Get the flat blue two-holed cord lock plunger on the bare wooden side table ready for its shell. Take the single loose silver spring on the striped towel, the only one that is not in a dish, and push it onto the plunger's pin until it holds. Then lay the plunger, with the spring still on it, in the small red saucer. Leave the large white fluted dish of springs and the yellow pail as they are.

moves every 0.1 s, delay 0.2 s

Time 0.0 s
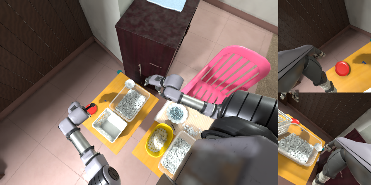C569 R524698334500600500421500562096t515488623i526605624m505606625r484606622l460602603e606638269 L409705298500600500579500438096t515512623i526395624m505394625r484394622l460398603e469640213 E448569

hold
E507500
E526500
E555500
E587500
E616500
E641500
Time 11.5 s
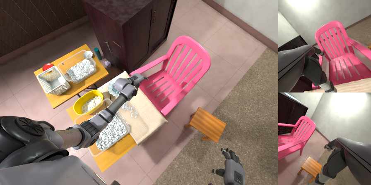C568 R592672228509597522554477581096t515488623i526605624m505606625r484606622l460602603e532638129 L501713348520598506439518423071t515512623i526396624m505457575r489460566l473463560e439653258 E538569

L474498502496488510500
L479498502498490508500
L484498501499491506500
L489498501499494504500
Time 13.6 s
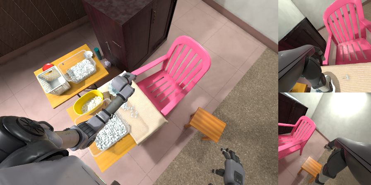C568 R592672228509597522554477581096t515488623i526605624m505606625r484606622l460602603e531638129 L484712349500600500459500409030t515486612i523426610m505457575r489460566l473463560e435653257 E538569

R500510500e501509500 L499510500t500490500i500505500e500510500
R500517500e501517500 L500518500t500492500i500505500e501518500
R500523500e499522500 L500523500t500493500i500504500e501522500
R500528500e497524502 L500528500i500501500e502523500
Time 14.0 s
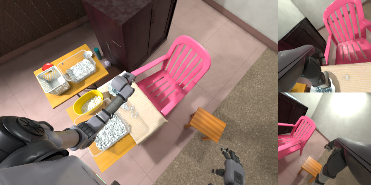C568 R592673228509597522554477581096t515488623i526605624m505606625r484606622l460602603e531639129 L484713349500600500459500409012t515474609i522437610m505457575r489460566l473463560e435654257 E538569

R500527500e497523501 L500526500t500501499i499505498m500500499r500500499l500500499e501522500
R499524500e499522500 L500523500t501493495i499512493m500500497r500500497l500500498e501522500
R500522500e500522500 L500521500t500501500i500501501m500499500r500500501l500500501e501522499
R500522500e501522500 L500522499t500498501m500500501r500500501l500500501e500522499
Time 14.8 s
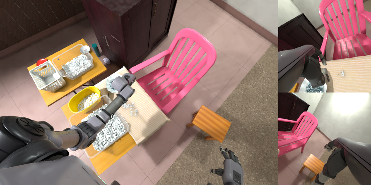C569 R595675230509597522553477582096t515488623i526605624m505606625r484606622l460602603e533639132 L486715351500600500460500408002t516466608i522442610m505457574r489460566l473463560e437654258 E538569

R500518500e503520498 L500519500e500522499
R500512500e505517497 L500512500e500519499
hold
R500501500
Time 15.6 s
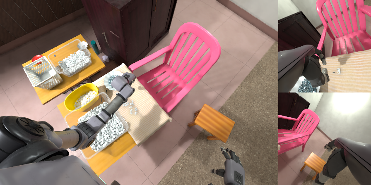C569 R598670229509597522553477582096t515488623i526605624m505606625r484606622l460602603e539636130 L489710349500600500460500408002t516466608i522441610m505457574r489460566l473463560e441650256 E538569

L500520498
L500528497
L500528498500499501500
L500522499
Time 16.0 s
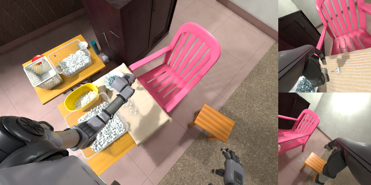C569 R598670229509597522553477582096t515488623i526605624m505606625r484606622l460602603e539636130 L489714349500600500461500408002t516466608i522441610m505457574r489460566l473463560e442650256 E538569

L500514499
L500507500
L499505500
hold
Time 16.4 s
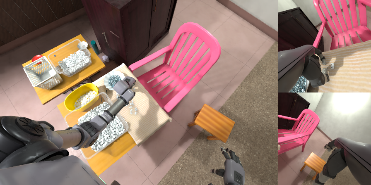C569 R598670229509597522553477582096t515488623i526605624m505606625r484606622l460602603e539636130 L489722348499600500462500408002t516466608i522441610m505457574r489460566l473463560e444650257 E538569

L500501500
hold
hold
hold
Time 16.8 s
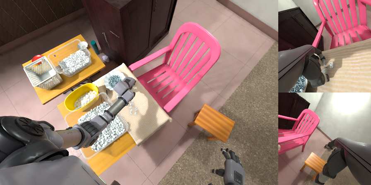C569 R598670229509597522553477582096t515488623i526605624m505606625r484606622l460602603e539636130 L489724348499600500462500408002t516466608i522441610m505457574r489460566l473463560e444650258 E538569

hold
L500501500
hold
L500501500
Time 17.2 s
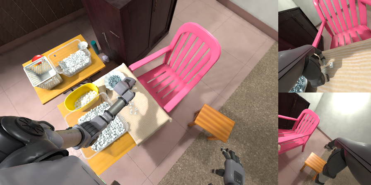C569 R598670229509597522553477582096t515488623i526605624m505606625r484606622l460602603e539636130 L489724348499600500462500408002t516466608i522441610m505457574r489460566l473463560e444650258 E538569

L500501500
L500502500
hold
hold
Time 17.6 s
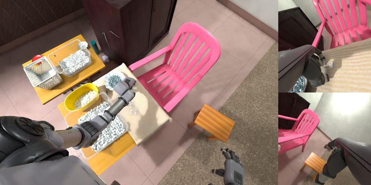C569 R598670229509597522553477582096t515488623i526605624m505606625r484606622l460602603e539636130 L489724348499600500462500408002t516466608i522441610m505457574r489460566l473463560e444650258 E538569

L500500500
hold
hold
hold
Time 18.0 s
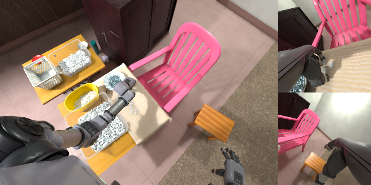C569 R598670229509597522553477582096t515488623i526605624m505606625r484606622l460602603e539636130 L489724348499600500462500408002t516466608i522441610m505457574r489460566l473463560e444650258 E538569

hold
hold
L500499500
hold
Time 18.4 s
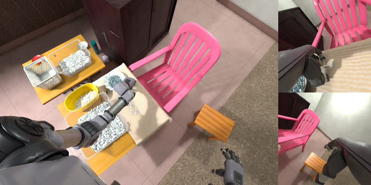C569 R598670229509597522553477582096t515488623i526605624m505606625r484606622l460602603e539636130 L489724348499600500462500408002t516466608i522441610m505457574r489460566l473463560e444650258 E538569

hold
hold
hold
hold
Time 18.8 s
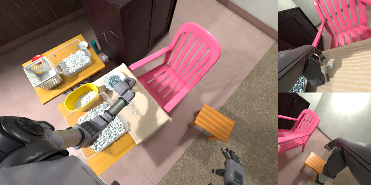C569 R598670229509597522553477582096t515488623i526605624m505606625r484606622l460602603e539636130 L489724348499600500462500408002t516466608i522441610m505457574r489460566l473463560e444650258 E538569

hold
hold
hold
hold
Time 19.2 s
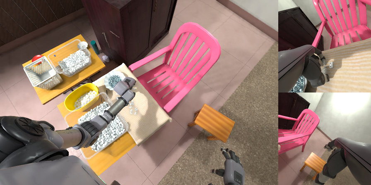C569 R598670229509597522553477582096t515488623i526605624m505606625r484606622l460602603e539636130 L489724348499600500462500408002t516466608i522441610m505457574r489460566l473463560e444650258 E538569

hold
hold
Lt500496500i500504500
Lt500495500i500505500
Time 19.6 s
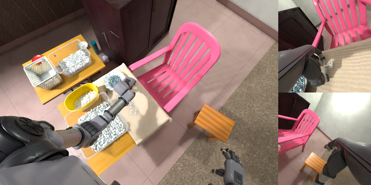C569 R598670229509597522553477582096t515488623i526605624m505606625r484606622l460602603e539636130 L489724348499600500462500408002t516466608i522441610m505457574r489460566l473463560e444650258 E538569

Li500505500
Lt500496500i500505500
Li500505499
Lt500497500i500505499
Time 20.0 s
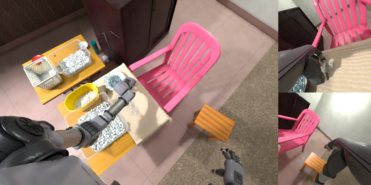C569 R598670229509597522553477582096t515488623i526605624m505606625r484606622l460602603e539636130 L489724348499600500462500408000t516461608i522446610m505457574r489460566l473463560e444650258 E538569

Lt500496500i500505499
Lt500499499i500502499m500500499r500500499l500500499
Lt501498498i500503498m500500498r500500498l500500498
Lm500500497
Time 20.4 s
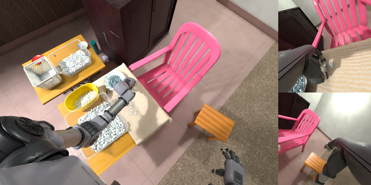C569 R598670229509597522553477582096t515488623i526605624m505606625r484606622l460602603e539636130 L489724348499600500462500408000t515460609i521449611m505457574r489460566l473463560e444650258 E538569

Lm500500497r500499498l500499498
hold
hold
hold
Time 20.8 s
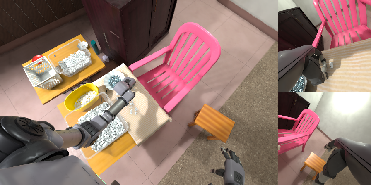C569 R598670229509597522553477582096t515488623i526605624m505606625r484606622l460602603e539636130 L489724348499600500462500408000t515460608i521449610m505457572r489460564l473462558e444650258 E538569

L500497500
L500492500
L500483500
L500472500501500499500
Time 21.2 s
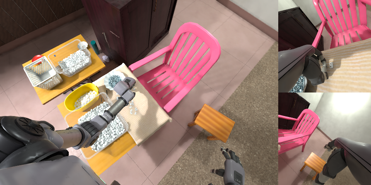C569 R598670229509597522553477582096t515488623i526605624m505606625r484606622l460602603e539636130 L489724348499600500462500408000t515460608i521449610m505457571r489459563l473462557e444650258 E538569

L500459501503501498500
L497451503506501496500
L484456505506499497500
L468469507505496499500
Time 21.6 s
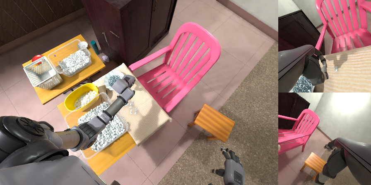C569 R598670229509597522553477582096t515488623i526605624m505606625r484606622l460602603e539636130 L489713348501600502461502408000t515460608i521449610m505457571r489459563l473462557e441651255 E538569

L455481510503494501500
L448486511501493502500
L447487511500492503500
L448485511500492504500
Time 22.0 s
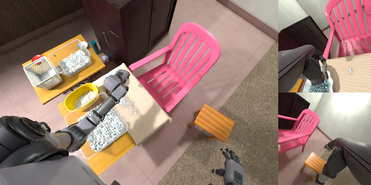C569 R598670229509597522553477582096t515488623i526605624m505606625r484606622l460602603e539636130 L478699351502600509466510407000t515460608i521449610m505457571r489459563l473462557e428650253 E538569

L449481511500492504500
L451477510501493504500
L455474509501493504500
L461474507501494504500
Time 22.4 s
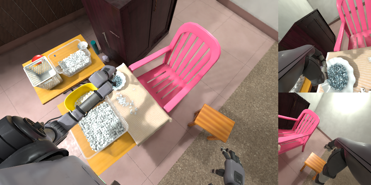C569 R598670229509597522553477582096t515488623i526605624m505606625r484606622l460602603e539636130 L456692355497600509476508403000t515460608i521449610m505457571r489459563l473462557e408643258 E538569

L473478505500496503500
L483484503500497502500
L492491502
hold
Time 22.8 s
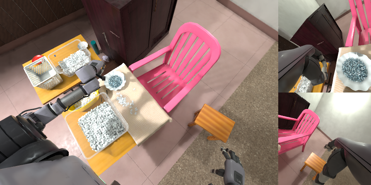C569 R598670229509597522553477582096t515488623i526605624m505606625r484606622l460602603e539636130 L440682358491599510483508402000t515460608i521449610m505457571r489459563l473462557e389631265 E538569

L500500500500500501500
hold
hold
hold
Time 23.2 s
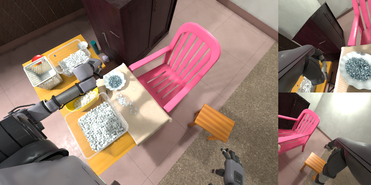C569 R598670229509597522553477582096t515488623i526605624m505606625r484606622l460602603e539636130 L438680359490599510485508402000t515460608i521449610m505457571r489459563l473462557e386628267 E538569

B504502503
B510504508
B517508515
B524511521
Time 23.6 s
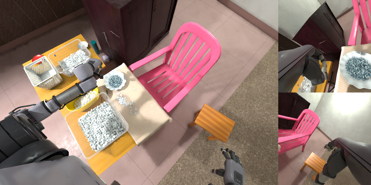C569 R598670230509597522552477582096t515488623i526605624m505606625r484606622l460602603e539636130 L437680359490599510485508401000t515460608i521449610m505457571r489459563l473462557e386628267 E538569

B532514528
B538517533
B544521539
B550524543
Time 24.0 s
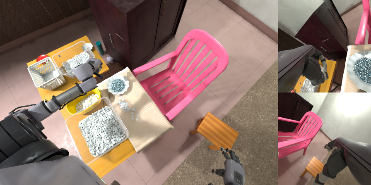C569 R593671234508597522551477583096t515488623i526605624m505606625r484606622l460602603e533637131 L430681361490599510486508401000t515460608i521449610m505457571r489459563l473462557e380629268 E538569

B553526546
B557528550
B561530554
B564531557
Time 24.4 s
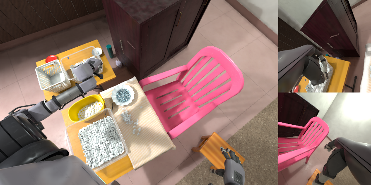C569 R593671237508597522550477583096t515488623i526605624m505606625r484606622l460602603e534637132 L429682362490599510487508401000t515460608i521449610m505457571r489459563l473462557e380629267 E538569

B565532557
B567533559
B567533559
B567533560
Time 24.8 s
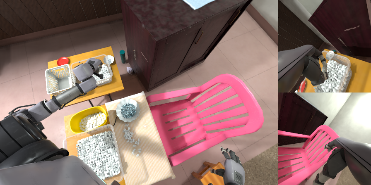C568 R594671237508597522550477583096t515488623i526605624m505606625r484606622l460602603e535637130 L430681361490599510488508401000t515460608i521449610m505457571r489459563l473462557e381629266 E538569

B566533558
B564532556
B562530554
B558528551
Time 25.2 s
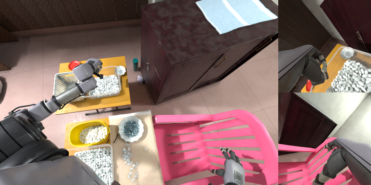C568 R599666236509597522551477583096t515488623i526605624m505606625r484606622l460602603e538632131 L436677363490599510486508401000t515460608i521449610m505457571r489459563l473462557e386624269 E538569

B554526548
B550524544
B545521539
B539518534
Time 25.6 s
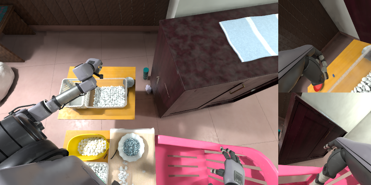C569 R591672231509597522552477582096t515488623i526605624m505606625r484606622l460602603e530638127 L429682359490599510486508401000t515460608i521449610m505457571r489459563l473462557e378630265 E538569

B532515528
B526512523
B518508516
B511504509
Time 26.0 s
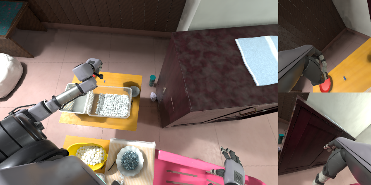C568 R596670234509597522552477582096t515488623i526605624m505606625r484606622l460602603e536637132 L434681362490599510486508401000t515460608i521449610m505457571r489459563l473462557e383628268 E538569

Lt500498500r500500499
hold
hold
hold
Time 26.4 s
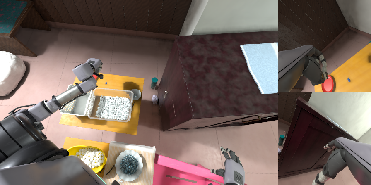C569 R593672228509597522553477581096t515488623i526605624m505606625r484606622l460602603e532638129 L433682358490599510484508402000t515460608i521450610m505457571r489459563l473462557e381630267 E538569

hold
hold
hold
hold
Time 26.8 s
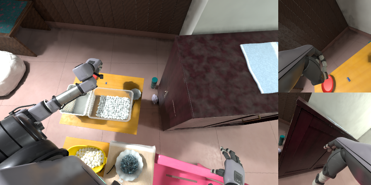C568 R596668229509597522553477581096t515488623i526605624m505606625r484606622l460602603e535634130 L436678360490599510484508402000t515460609i521450610m505457571r489459562l473462557e384626268 E538569

L496510502498497499500
L493521505497493499500
L490536506494489498500
L489546504492487497500
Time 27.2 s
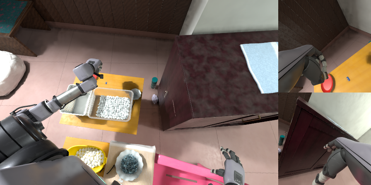C568 R596668229509597522553477581096t515488623i526605624m505606625r484606622l460602603e535634130 L435681360490599508487507401000t515460609i521450610m505457571r489459562l473462557e384627268 E538569

L491551501491487496500
L495552497491487496500
L500552494491489497500
L503548493493491498500
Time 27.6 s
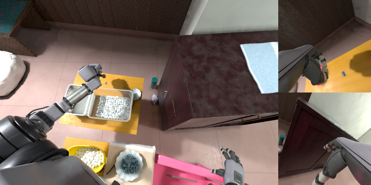C568 R596668229509597522553477581096t515488623i526605624m505606625r484606622l460602603e535634130 L431700361495600495504495400000t515460609i521450610m505457571r489459562l473462557e394634268 E538569

L503539495496495499500
L501528498
L499518500
L500511500
